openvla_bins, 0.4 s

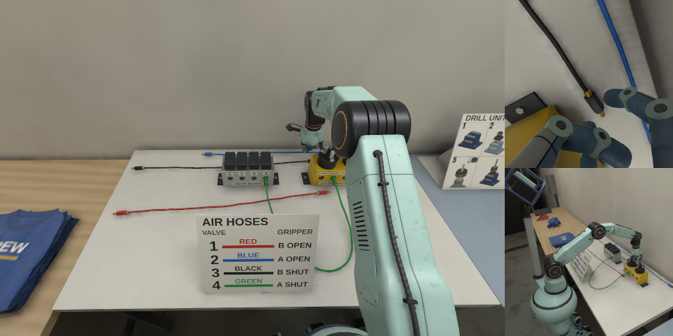R 232 -57 891, 8 63 77, 83 -47 29, 38, tips 0 29 102, 23 13 146, -23 13 146. Base. Camera 670, 0 -67 -74

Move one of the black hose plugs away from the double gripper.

134 145 141 147 164 122 68 128 128 128 128 128 128 128 128 128 128 128 128
